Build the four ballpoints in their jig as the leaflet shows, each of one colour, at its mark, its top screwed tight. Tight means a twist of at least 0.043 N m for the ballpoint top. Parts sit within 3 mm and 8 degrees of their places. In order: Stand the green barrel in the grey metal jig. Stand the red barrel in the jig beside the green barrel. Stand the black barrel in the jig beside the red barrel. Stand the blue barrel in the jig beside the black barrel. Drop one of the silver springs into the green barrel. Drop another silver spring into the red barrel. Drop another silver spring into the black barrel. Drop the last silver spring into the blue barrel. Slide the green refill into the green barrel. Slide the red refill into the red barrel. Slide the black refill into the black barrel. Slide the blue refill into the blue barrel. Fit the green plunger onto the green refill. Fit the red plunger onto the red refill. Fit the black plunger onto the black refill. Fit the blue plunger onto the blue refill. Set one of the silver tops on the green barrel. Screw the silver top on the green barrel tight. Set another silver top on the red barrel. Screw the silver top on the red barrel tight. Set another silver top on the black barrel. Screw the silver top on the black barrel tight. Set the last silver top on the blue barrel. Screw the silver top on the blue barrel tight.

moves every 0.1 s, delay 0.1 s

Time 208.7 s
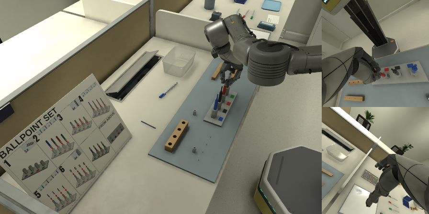C543 R620607600500600500411500546104t509490633i525612635m507613635r489613631e718589618 L571678488485599505403484520004t517460634i526441635m506439635r489453560e574602412

L500499498498561501500t500491497
L500499498499561501500t500491497e500496524
L500499498499552501500t500495498i499502499m500503498
L500499498499530501500t500499500i500501500m500501500
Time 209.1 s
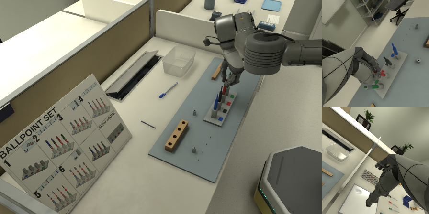C543 R620608600500600500411500546104t509490633i525612635m507613635r489613631e718589618 L571677488493599514451484586004t517460634i526441635m506439635r489453560e574601422

L501499498499502501500t500501500i500499500m500499500
L501499499500471500500
L501500499500450500500t500501500i500499500m500498500
L501500499500441500500t500501500i500499500e500503486
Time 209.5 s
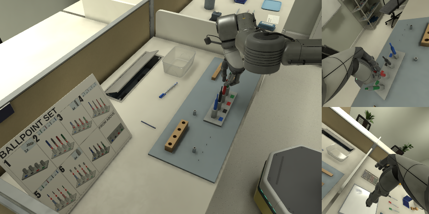C543 R620607600500600500411500546104t509490633i525612635m507613635r489613631e718589618 L571677488491599513443484580007t517462634i526439635m506438636r489453560e574601422

L501499500500440500500t499504500i500495500m500496500
L501499500501440500500t499506500i500492500m500494500r500502504
L501500499501440499500r500501505e502502467
L500499499501439499500t500502500r500501506
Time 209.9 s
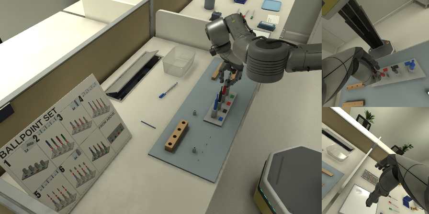C543 R620608600500600500411500546104t509490633i525612635m507613635r489613631e718589618 L571678488484599503404484521015t516466634i526435635m506434636r489454561e574602414

L500499499501439500500r500501506
L500499500501440500500r500501505e506495462
L501499499502441500500r500501504
L500498500502441500500r500501502
